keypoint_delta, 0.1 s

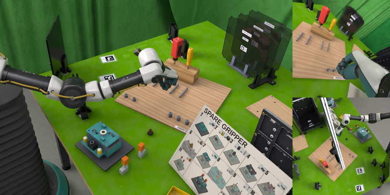R 108 880 1084, 1 100 1, 80 -1 60, 0, tips 15 44 123, 24 48 124, 6 49 125, -10 41 59, -22 40 54. Base. Camera 1088, 2 66 75, 100 -3 0

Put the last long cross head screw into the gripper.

R501480500t501501500i500499500m501499499r500500500l500500500 B500500500
